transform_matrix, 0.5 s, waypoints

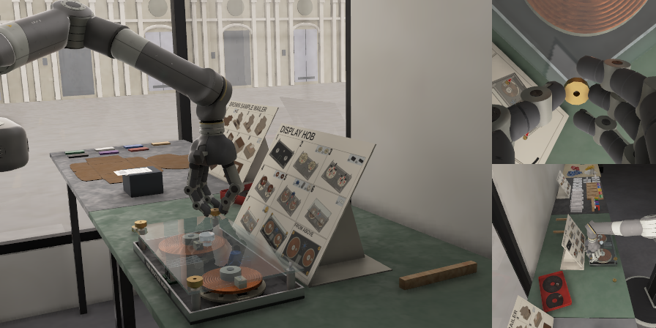R 585 -12 937, 0 0 -100, -63 77 0, 22, tips 0 -21 175, 30 11 175, 0 24 179, -30 11 175. Base. Camera -5 -1200 1292, 49 85 -19, 86 -50 -4
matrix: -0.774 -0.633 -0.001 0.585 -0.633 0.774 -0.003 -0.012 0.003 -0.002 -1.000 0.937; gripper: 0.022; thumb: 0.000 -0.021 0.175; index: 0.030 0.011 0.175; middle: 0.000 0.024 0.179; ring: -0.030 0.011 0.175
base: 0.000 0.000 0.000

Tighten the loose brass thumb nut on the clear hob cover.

matrix: -0.757 -0.653 0.000 0.583 -0.653 0.757 -0.004 -0.010 0.002 -0.003 -1.000 0.935; gripper: 0.025; thumb: 0.000 -0.022 0.175; index: 0.030 0.013 0.175; middle: 0.000 0.026 0.179; ring: -0.030 0.012 0.175
